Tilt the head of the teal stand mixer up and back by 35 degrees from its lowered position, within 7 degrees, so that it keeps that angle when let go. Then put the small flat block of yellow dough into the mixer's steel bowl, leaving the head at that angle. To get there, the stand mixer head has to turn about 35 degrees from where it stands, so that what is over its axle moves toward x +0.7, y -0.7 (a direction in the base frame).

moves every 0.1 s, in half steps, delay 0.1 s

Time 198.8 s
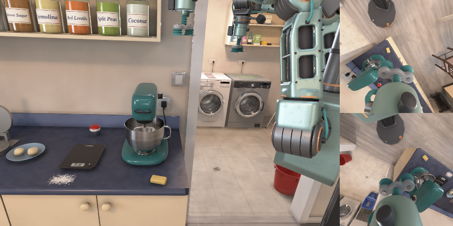C522 R569520472500600500432500427040e646480470 L509505399499600500431499427040e581480400

hold
L496506498496502500500
L490518496492506498500
L482536494486510494500
L472554490480512492500
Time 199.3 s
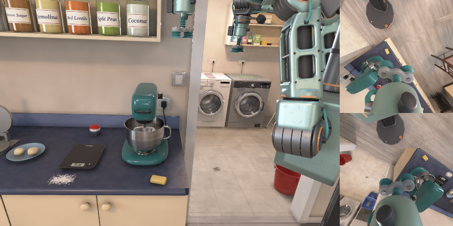C522 R569520472500600500432500427040e646480470 L508508398500600496429497429040e580480400

L460574491476512492500
L454588497474512492500
L452596507478506494500
L454596517484500498500
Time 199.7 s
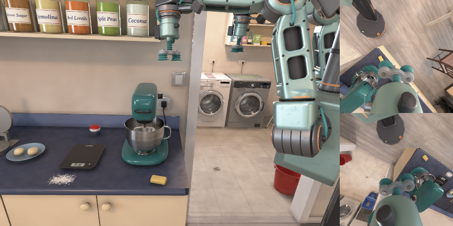C522 R569520472500600500432500427040e646480470 L498527398506597477423490437040e568482400

L458594527492492502500
L459590537500486506500e429510443
L463588547506478510500e429516439
L465584556512472514500
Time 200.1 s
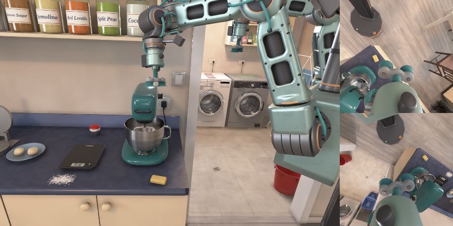C522 R569520472500600500432500427040e646480470 L489547405506597475430486430040e552485389

L467580560516470514500
L469580562518468512500
L471578564516466512500
L473578566516466510500
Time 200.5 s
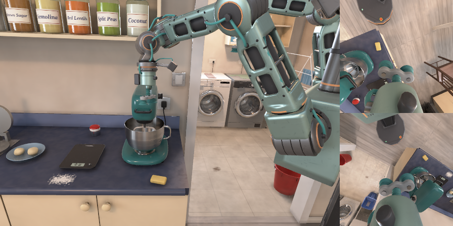C522 R569520472500600500432500427040e646480470 L483562416502599485447488416040e539490381

L475578568516464508500
L475580568514462506500
L477580570512462504500
L477580570510464504500
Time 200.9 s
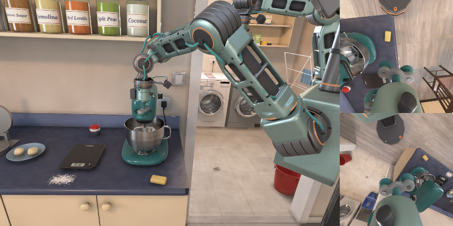C522 R569520472500600500432500427040e646480470 L478579431500600494471494404040e526501381

L481576568508464502500
L485568564506466500500
L489554550504474500500
L491540536504482500500
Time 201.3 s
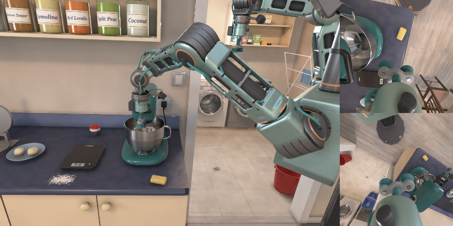C522 R569520472500600500432500427040e646480470 L473595446500600499498499400040e516514392

L496522522504488500500
L498508508
hold
hold
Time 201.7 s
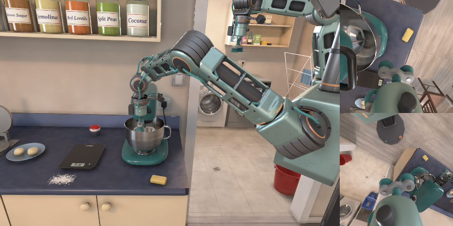C522 R569520472500600500432500427040e646480470 L473598448500600500503500400040e515517394

L502498502
L502500516
L502500530
L501500542
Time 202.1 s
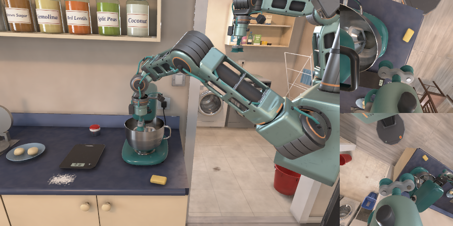C522 R569520472500600500432500427040e646480470 L473598451500600500503500400040e515517397

L501498546
L501488536
L500476522
L500462512
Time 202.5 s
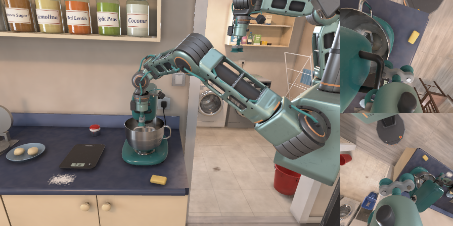C522 R569520472500600500432500427040e646480470 L473597459500600500503500400040e517519403

L500450510
L500434516502502500500
L500422524504502502500
L502414532506500502500
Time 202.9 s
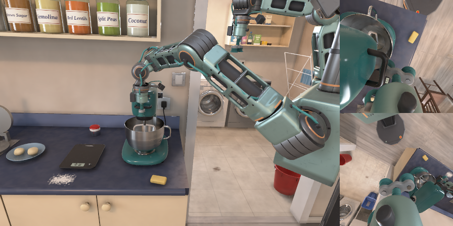C522 R569520472500600500432500427040e646480470 L473587461501600500502500400040e521516407

L499414536
L499414542504498500500
L499418548504498500500
L499420554504500500500
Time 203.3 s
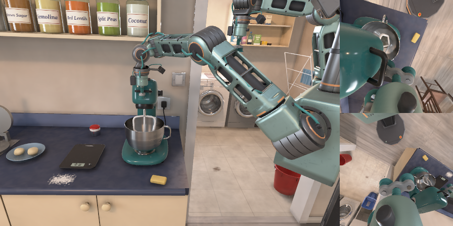C522 R569520472500600500432500427040e646480470 L473570468500600503503503400040e528513415

L499424556504500502500
L499434556504500502500
L499444552504500502500
L501458540
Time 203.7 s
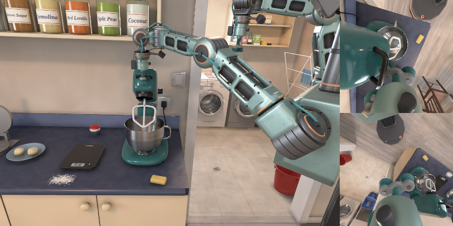C522 R569520472500600500432500427040e646480470 L472556479500600505503505400040e534518428

L502470530502500500500
L502484518
hold
hold
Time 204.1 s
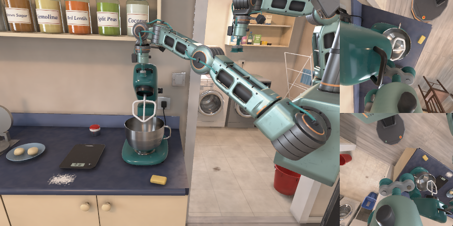C522 R569520471500600500432500427040e646480470 L472551484500600506503506400040e533525433

hold
L502508494
L502518478
L503520454e508452470
L503514436502504500500e503446454
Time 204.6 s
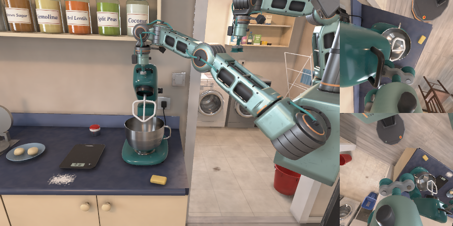C522 R569520472500600500432500427040e646480470 L473554481500600507503507400040e535519430

L505520434500512500500e495448444
L507532444498520500500
L509544460498528500500
L512552472500534500500
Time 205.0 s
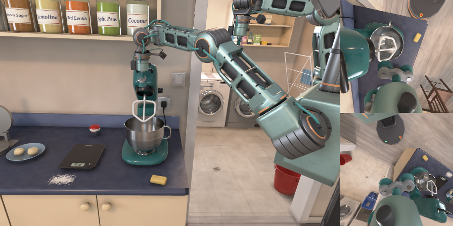C522 R569520471500600500432500427040e646480470 L473558470500600507495507400040e533511420

L512554478500536500500
L512554478500538500500
L512556476500538500500
L512558476500538500500
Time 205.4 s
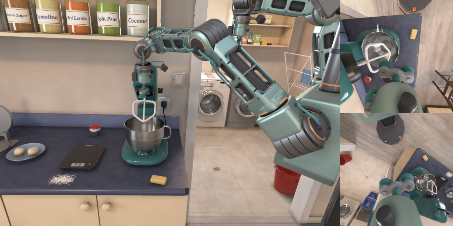C522 R569520472500600500432500427040e646480470 L475570464502600507469507405040e528508408

L512556476500538500500
L512556478500538500500
L512556478500538502500
L512556476498538502500
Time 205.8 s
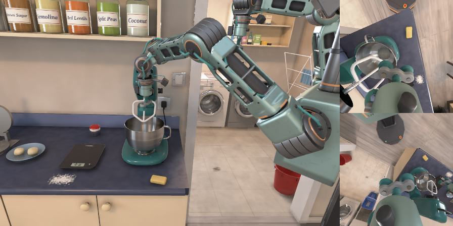C522 R569520472500600500432500427040e646480470 L478583459503600505441506420040e523509399

L512556476498538502500
L512556476500538502500
L510556476500538502500e482514482
L510556476500538502500
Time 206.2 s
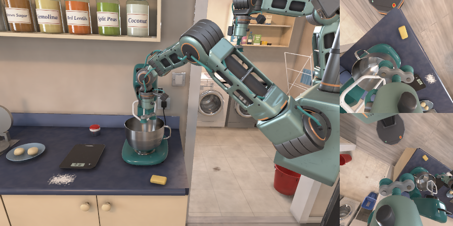C522 R569520472500600500432500427040e646480470 L481596454503600504421505439040e520511395

L512558478500538502500
L512558476498538502500
L512556476498538502500
L512556478500538502500
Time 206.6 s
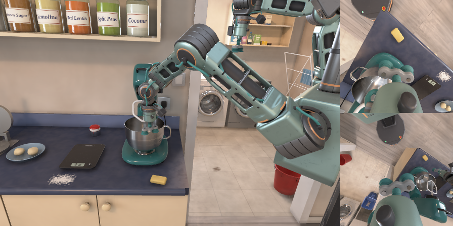C522 R569520472500600500432500427040e646480470 L483607449502600502408503461040e518513393

L512556478500538502500
L510556476498538502500
L510556476500538502500
L512556476500538502500
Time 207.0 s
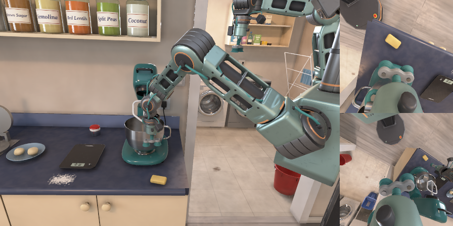C522 R569520472500600500432500427040e646480470 L485619444501600501401502488040e516516394

L512552478500534502500
L510544482498530502500
L506534486498524502500e490516502
L504524490500516500500e490514498
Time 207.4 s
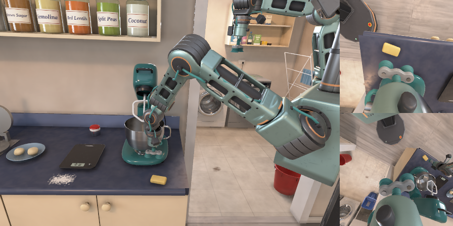C522 R569520472500600500432500427040e646480470 L487630440500600500401500514040e514519395

L504512494500508500500
L502504498
hold
hold
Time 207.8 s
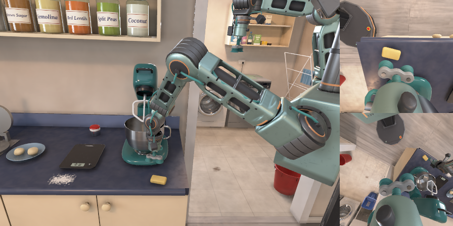C522 R569520472500600500432500427040e646480470 L488633439500600500402500521040e513521395

L500512500
L500530500
L500548498
L498562500
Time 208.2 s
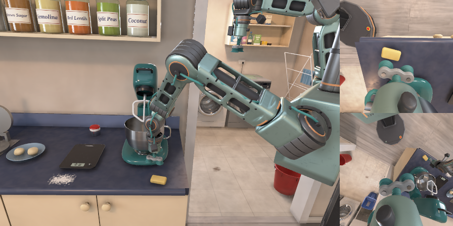C522 R569520472500600500432500427040e646480470 L488636439500600499402500521040e512523396

L498566500
L500564500502500500460
L502552500
L500538498
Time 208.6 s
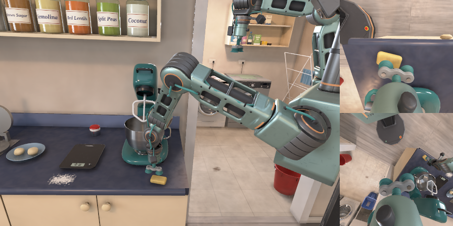C522 R569520472500600500432500427040e646480469 L488650439500600500402500521040e508532400

L500526500
L500520500
hold
L500508500500500502500
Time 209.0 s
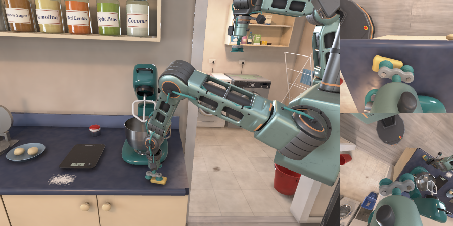C522 R569520472500600500432500427040e646480469 L488656439501600500402501521000e507537402

hold
hold
L502486502500500504500
L506464508500498506500
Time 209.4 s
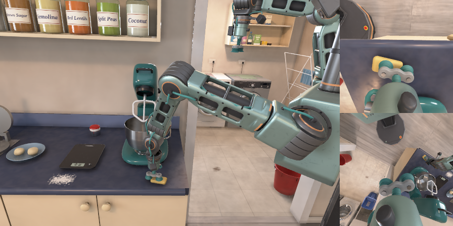C522 R569520472500600500432500427040e646480469 L488656439501600500402501521000e507537402

L510438516500498510500e516452490
L514416522500496514500e526438494
L518404530500496518500e538426503
L521400538500494518500
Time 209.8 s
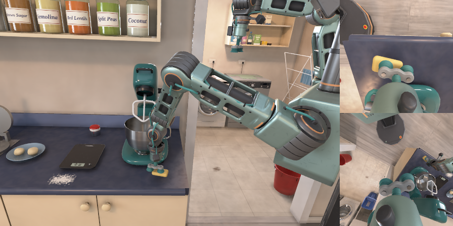C522 R569520472500600500432500427040e646480470 L489645441497600500402497520000e510529401

L525404546500494520500
L531410554500494522500
L537418563500492524500
L539424571500492526500
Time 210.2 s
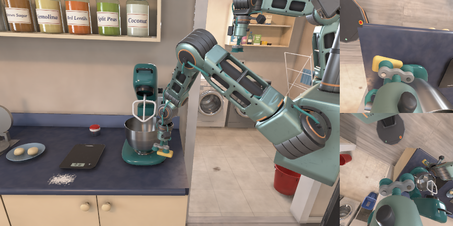C522 R569520472500600500432500427040e646480470 L495624451484599499402484515000e521514404

L539430579502492526500
L537434585502492528500
L525440590502492528500e571488569
L511444594504492528500
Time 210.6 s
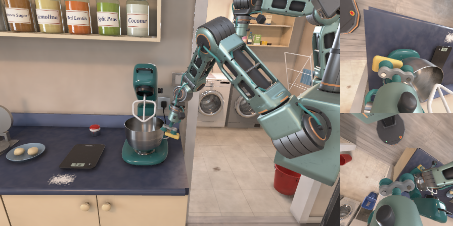C522 R569520472500600500432500427040e646480470 L504607469466594498406466509000e539505419

L493450596504492528500
L477458596502492528500
L461466585502494528500
L453474571502494528500
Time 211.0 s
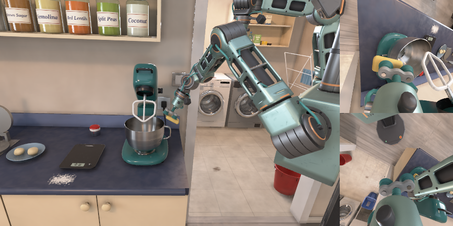C522 R569520472500600500432500427040e646480470 L503598487452588497412452503000e549509431

L455484549500494524500
L462492527500496518500
L476498510500498512500
hold
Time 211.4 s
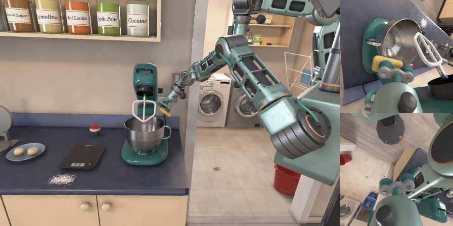C522 R569520472500600500432500427040e646480470 L494594499440580494420440499000e554518442

hold
hold
L484502500496498508500
L466506498494496510500
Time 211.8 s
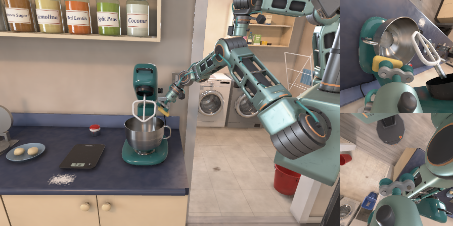C522 R569520472500600500432500427040e646480470 L493594499440579494420439499000e555518442

L448516495492494512500
L438528491490492510500
L446546487490490506500
L460558483492488502500
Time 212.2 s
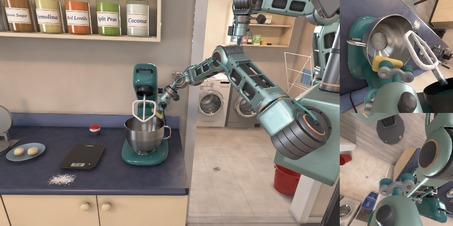C522 R569520472500600500432500427040e646480470 L484598498437576487423436499000e553527447

L472574478494486496500
L480586476494486488500
L482586476492490482500
L484576478492492482500
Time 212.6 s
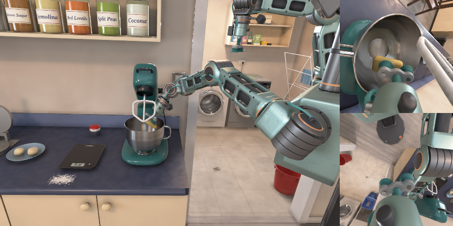C522 R569520472500600500432500427040e646480470 L477615493445580476419442494000e546545451

L486566480494494482500
L488560482494496484500
L488556484494496484500
L488554486494496486500
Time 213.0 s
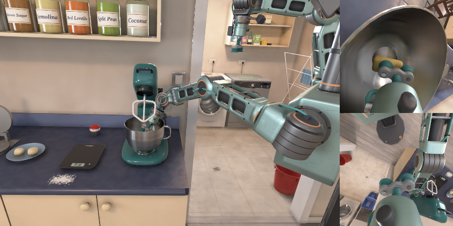C522 R569520472500600500432500427040e646480470 L474629489459586470411455492000e542559451

L490544488494498488500e486574498
L494534490494498492500e492558496
Re500498500 L496518494
hold
